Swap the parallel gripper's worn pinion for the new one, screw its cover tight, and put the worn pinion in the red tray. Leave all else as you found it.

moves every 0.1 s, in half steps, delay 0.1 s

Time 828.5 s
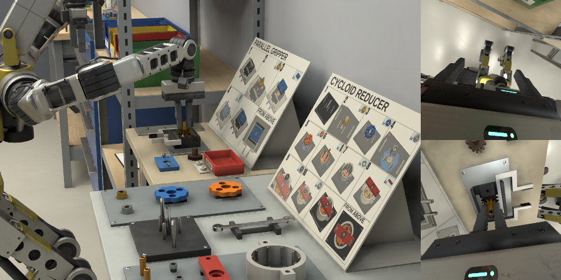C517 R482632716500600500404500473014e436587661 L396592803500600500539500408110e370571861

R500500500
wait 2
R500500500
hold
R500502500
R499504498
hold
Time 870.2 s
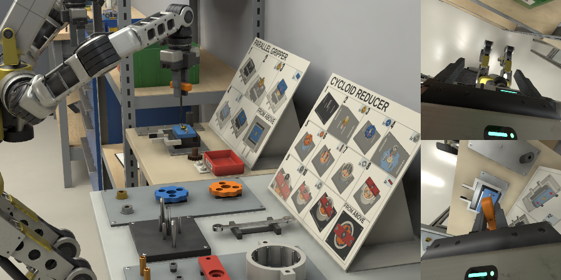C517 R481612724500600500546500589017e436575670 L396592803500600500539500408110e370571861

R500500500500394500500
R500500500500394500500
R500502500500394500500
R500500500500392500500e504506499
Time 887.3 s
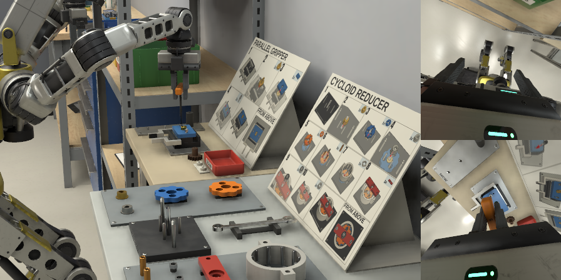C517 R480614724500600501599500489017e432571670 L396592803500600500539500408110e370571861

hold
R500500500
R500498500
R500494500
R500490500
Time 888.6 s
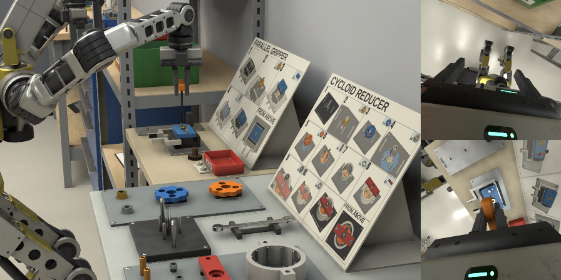C517 R482610719500600500599500516017e433572669 L396592803500600500539500408110e370571861

R510500469500464500500
R507502468500464500500
R506502471499464498500
R508502473499462498500
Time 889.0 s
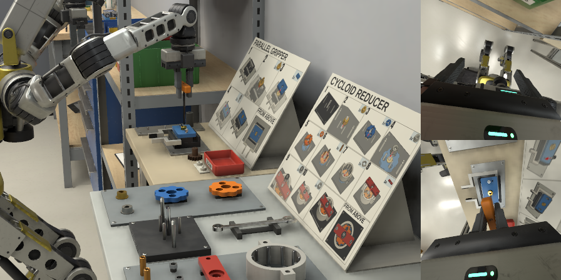C517 R483610713500600500590500543017e432575666 L396592802500600500539500408110e370571861

R506502474500462500500
R504502478500464500500
R504504485500464500500
R504504492498462501500
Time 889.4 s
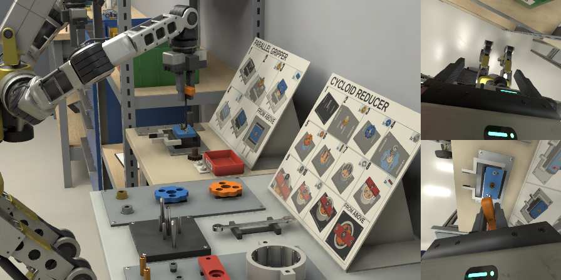C517 R485611708500600500574500567017e432577663 L396592803500600500539500408110e370571861

R502502496500452500500e500500500
R502500499500440500500
R500500500500424500500
R501500502500412500500
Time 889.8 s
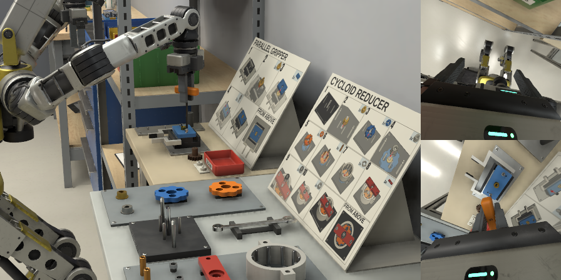C517 R485611707500600500537500593017e433578663 L396592803500600500539500408110e370571861

R501500502500406500500
R501500502500404500500e503504500
R498500501500404500500
R498498501500404500500
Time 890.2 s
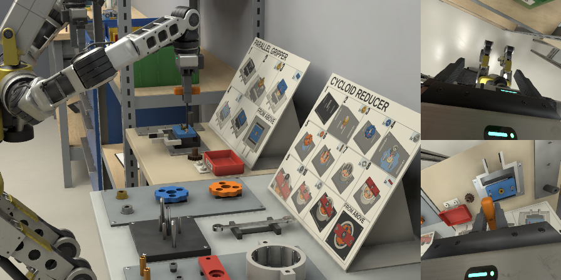C517 R485611708500600500474500597017e434580663 L396592803500600500539500408110e370571861

R500500500500404500500
R500502500500404500500
R498500501500404500500e502504499
R498500501500404500500
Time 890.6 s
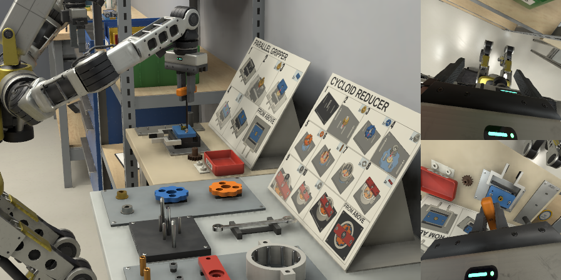C517 R485612708500600500411500546017e435582663 L396592803500600500539500408110e370571861

R498500501500402500500
R499500498500402500500
R499498498500404500500e502504499
R499500498500404500500
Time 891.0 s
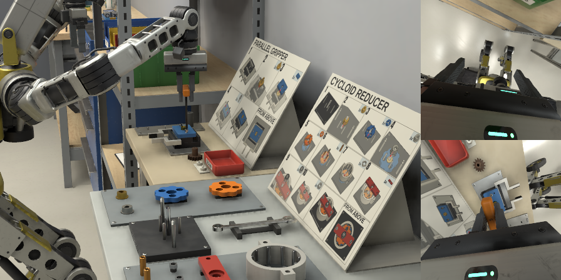C517 R485611708500600500402500483017e435583663 L396592803500600500539500408110e370571861

R498500501500404500500
R498500501498404501500e501502502
R500500500498404501500e496490501
R499500498500404500500
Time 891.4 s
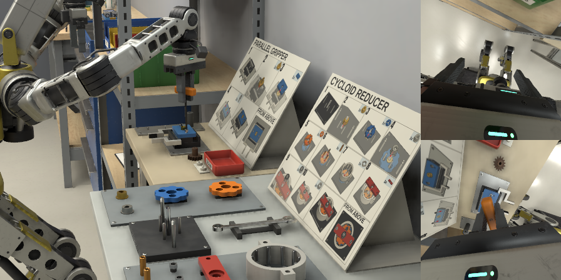C517 R485612708500600500439500421017e436584662 L396592803500600500539500408110e370571861

R499500498500404500500e498502497
R499500498500406500500
R500498500500416500500
R500500497500430500500
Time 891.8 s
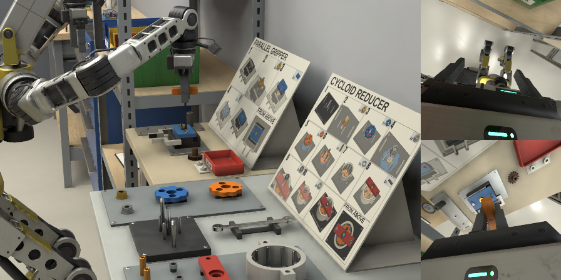C517 R484611708500600500506500400017e435584662 L396592803500600500539500408110e370571861

R500500497500446500500e501498502
R500498500500462500500
R501498502500480500500
hold
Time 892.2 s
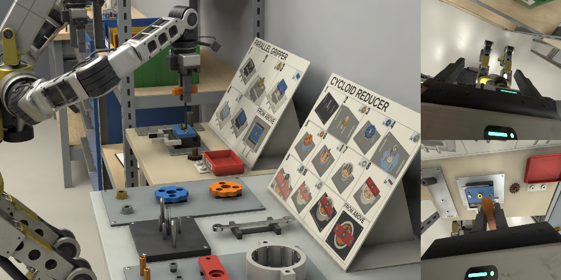C517 R484611707500600500542500409017e435585662 L396592803500600500539500408110e370571861

hold
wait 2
R500502500
R500504500
R500504500
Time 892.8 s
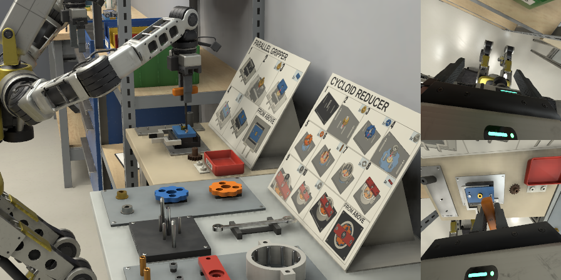C517 R485612707500600500542500409017e436585662 L396592803500600500539500408110e370571861

R500504500
R500504500
R500506500
R500506500
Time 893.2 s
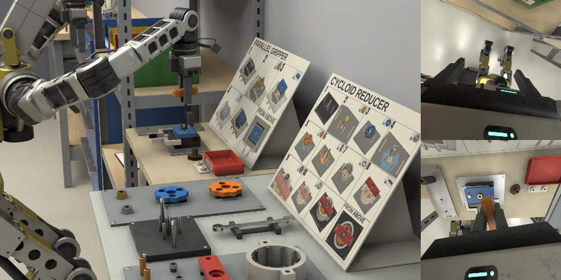C517 R485613707500600500542500409017e436585662 L396592803500600500539500408110e370571861

R500504500
R500506500
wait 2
R500506500500506500500
R500506500500516500500
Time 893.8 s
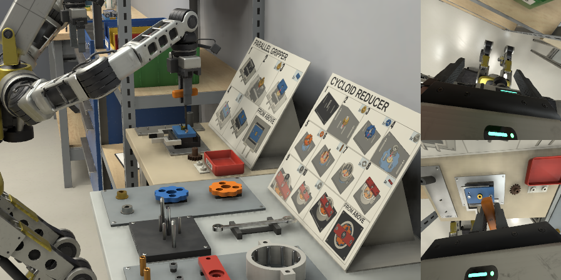C517 R484613707501600500542500409017e436585662 L396592803500600500539500408110e370571861

R501504502500526503500
R501504502500534503500
R498504501500544500500
R498504501502554499500
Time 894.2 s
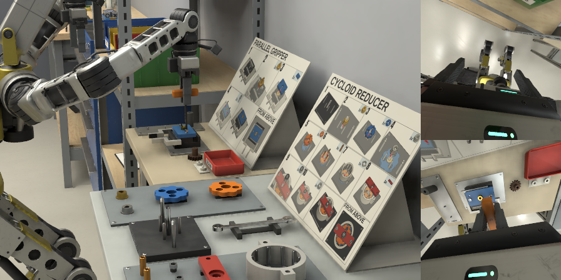C517 R485613708500600500521500402017e436585662 L396592803500600500539500408110e370571861

R501504502501564502500e497496500
R501504502501576502500
R500504503500588500500
R501504502500598500500e494492499
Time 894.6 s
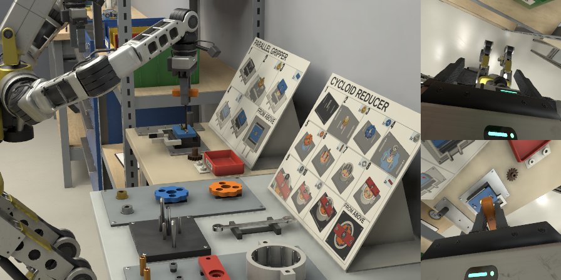C517 R485613708500600500469500405017e435584662 L396592803500600500539500408110e370571861

R503504500501602502500
R501504502502606499500
R501504502500606500500e494492499
R502504503500606500500
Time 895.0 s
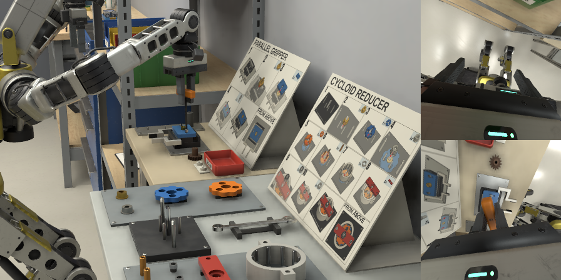C517 R485613708500600500411500454017e434582662 L396592802500600500539500408110e370571861

R504502502500608500500
R503502500502608499500
R504502499502606499500e493494497
R503502498502606499500
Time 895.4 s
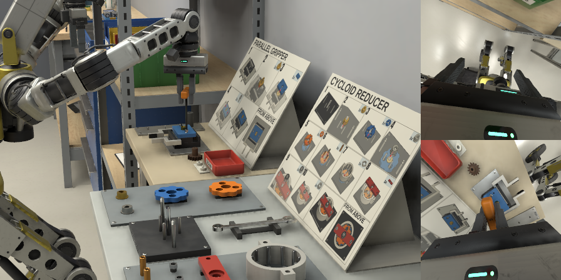C517 R485613708499600500406500533017e434581663 L396592803500600500539500408110e370571861

R502502499500606497500
R503502500499606498500e489488498
R501502502499606498500
R501502502499604498500
